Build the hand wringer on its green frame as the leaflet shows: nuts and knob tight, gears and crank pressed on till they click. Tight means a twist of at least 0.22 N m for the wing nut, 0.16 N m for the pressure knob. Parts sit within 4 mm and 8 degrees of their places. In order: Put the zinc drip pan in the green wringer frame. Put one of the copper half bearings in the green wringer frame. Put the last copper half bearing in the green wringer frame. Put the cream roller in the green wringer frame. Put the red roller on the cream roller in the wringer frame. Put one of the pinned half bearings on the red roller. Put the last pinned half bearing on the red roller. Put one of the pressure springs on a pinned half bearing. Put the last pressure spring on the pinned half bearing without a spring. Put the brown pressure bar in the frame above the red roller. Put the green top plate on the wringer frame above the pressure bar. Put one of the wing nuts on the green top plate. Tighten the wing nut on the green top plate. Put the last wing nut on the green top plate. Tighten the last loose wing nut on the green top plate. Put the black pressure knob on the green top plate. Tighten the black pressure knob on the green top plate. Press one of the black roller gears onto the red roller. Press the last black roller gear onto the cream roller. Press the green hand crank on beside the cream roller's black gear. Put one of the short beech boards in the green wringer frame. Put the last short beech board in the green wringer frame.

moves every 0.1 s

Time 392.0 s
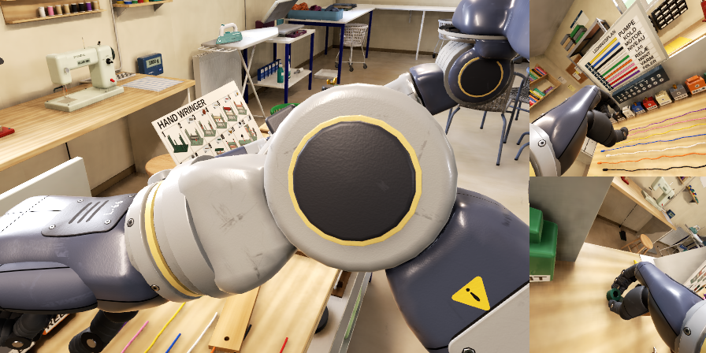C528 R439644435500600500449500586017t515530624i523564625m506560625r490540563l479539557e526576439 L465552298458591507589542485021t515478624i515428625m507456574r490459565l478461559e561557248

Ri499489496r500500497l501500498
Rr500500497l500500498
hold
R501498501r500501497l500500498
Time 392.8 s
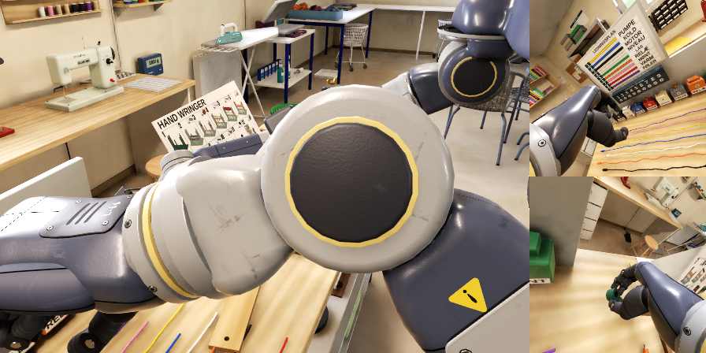C528 R441634435492599490446504584016t515530624i524563625m505560626r490541557l478541552e530578449 L464552298458591507589542485021t515478624i515428625m507456574r490459565l478461559e561557248

R519463502487495511500t504527490i497486496m500487494r500501499l500501499
R519464502487494512500t504529488i497484494m500485492r500502499
R519470501486494511500
R518478501486495511500i497483494m499486493e534516518
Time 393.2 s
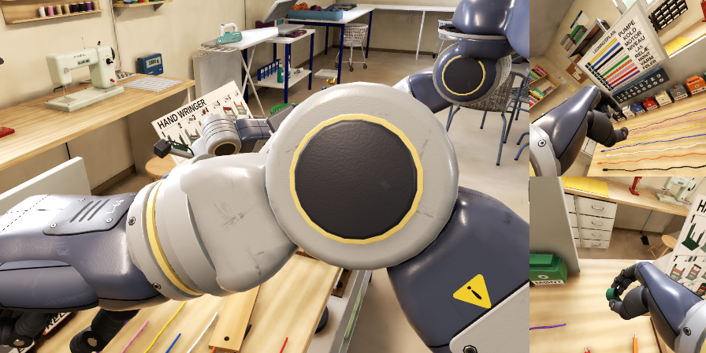C528 R449620435477592469438510578016t515531624i524564625m506560626r490543556l478541551e546585463 L465551298458591507589543485021t515478624i515428625m507456574r490459565l478461559e561558248

R517484502487495512500e536517513
R518489501487494512500
R518492501486494511500
R518494501486495511500
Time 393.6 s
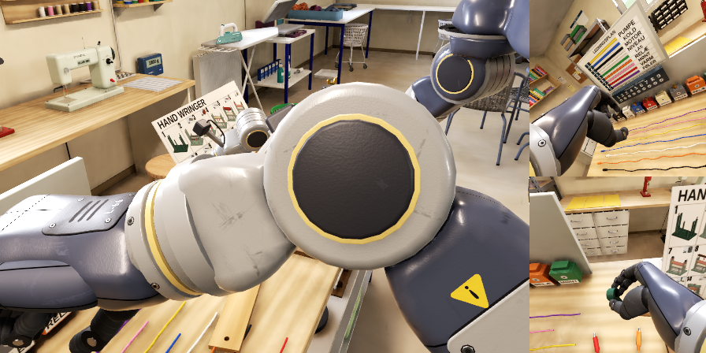C528 R456615434465578449429513570015t514531624i524564625m505560626r490543556l478541551e563594466 L465551298458591507589542485021t515478624i515428625m507456574r490459565l478461559e561557248

R518496501487495512500
R518497501487494512500
R518497501487494511500e534514489
R517497501486495511500e531511488
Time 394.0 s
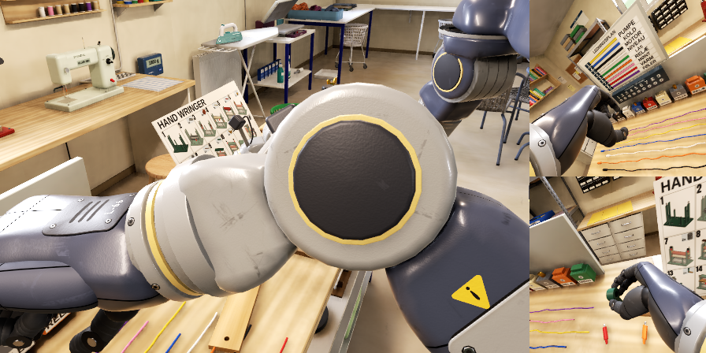C528 R463613434457559432422513561015t514531624i524564625m505560626r490543556l478541551e580602461 L465551298458591507589542485021t515478624i515428625m507456574r490459565l478461559e561557248

R517497500486495512500e528510486
R517497500487494512500e525509484
R517498500487494511500e521509482
R517498500487494511500
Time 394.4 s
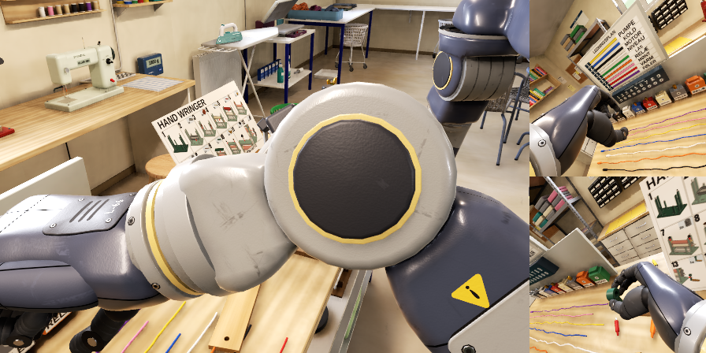C528 R470611433455535418415510552015t514531624i524564625m505560626r490543556l478541551e591607453 L465552298458591507589542485021t515478624i515428625m507456574r490459565l478461559e561557248

R517497500487494512500
R517497499486494512500
R516497499486494512500
R516496499487495512500
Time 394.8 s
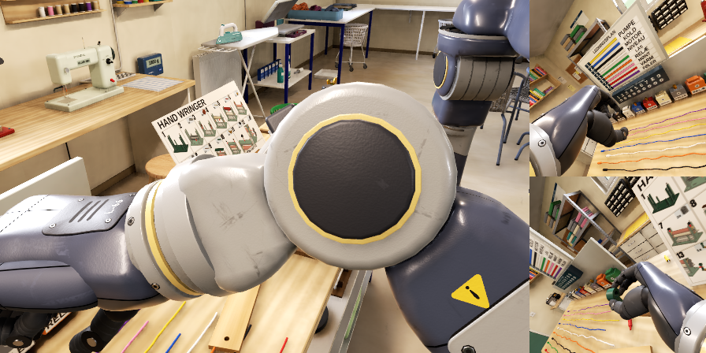C528 R477609433457509410410504543015t514531624i524564625m505560626r490543556l478541551e595611441 L465551298458591507589542485021t515478624i515428625m507456574r490459565l478461559e561557248

R512495500491496509500
R507495500495497505500t505527489i497482494
R504497500
hold
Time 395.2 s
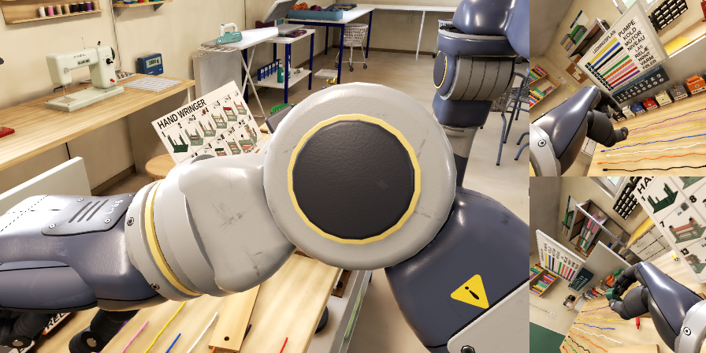C528 R479607433460500408408501540015t515531624i523564625m505559625r490543556l478541551e595612437 L465551298458591507589542485021t515478624i515428625m507456574r490459565l478461559e561557248

hold
hold
hold
R501499500
hold
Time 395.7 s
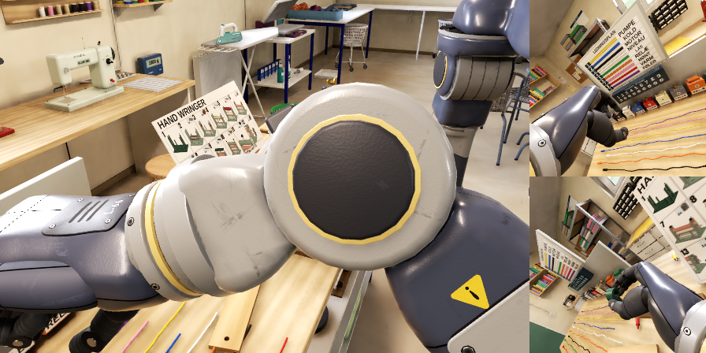C528 R479607433460500408408501540015t515531624i523564625m505559625r490543556l478541551e595612438 L465552298458591507589542485021t515478624i515428625m507456574r490459565l478461559e561557248

R501499499
hold
R501499500
hold
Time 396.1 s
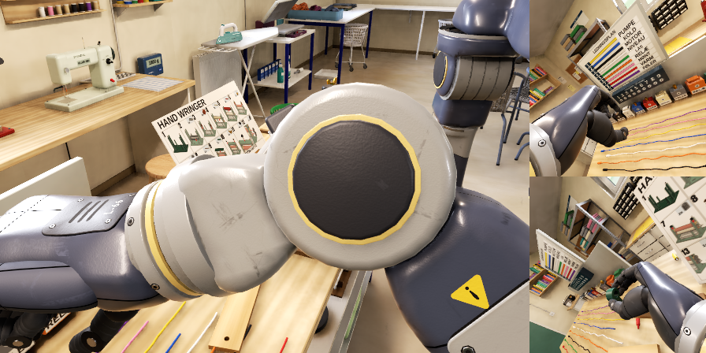C528 R479607432460500408408501540015t515531624i523564626m505559625r490543556l478541551e595612438 L465552298458591507589542485021t515478624i515428625m507456574r490459565l478461559e561557248

hold
R489481503
R476462505
R471454505e481483551
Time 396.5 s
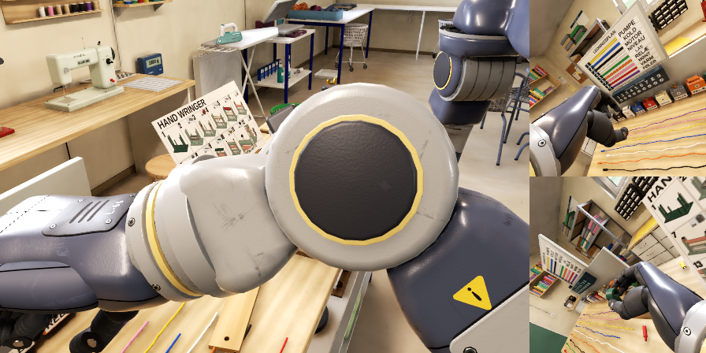C528 R472597433461500408408501539015t516531624i523564626m505559625r490543556l478541551e592609447 L465551298458591507589543485021t515478624i515428625m507456574r490459565l478461559e561557248

R470454506t502527489i498481493m501488494e477480547
R471454506e473478541
R471454505e470475536
R471453505e468472532
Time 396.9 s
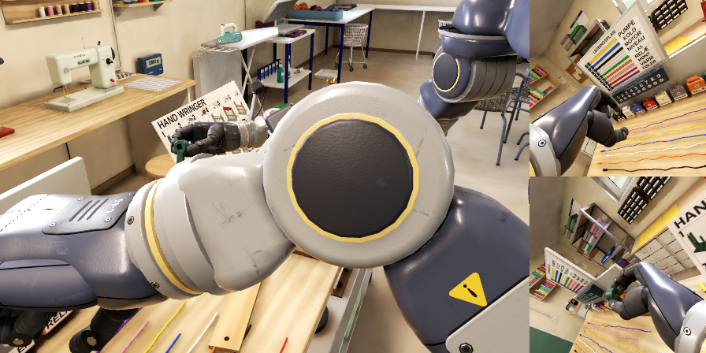C528 R458577436461501408408501539015t515531624i525563625m506559625r490543556l478541551e580599466 L465551298458591507589542485021t515478624i515428625m507456574r490459565l478461559e561557248

R472453505e468470528
R477452505e471469525
R485451504e478469523
R506455500e497474522
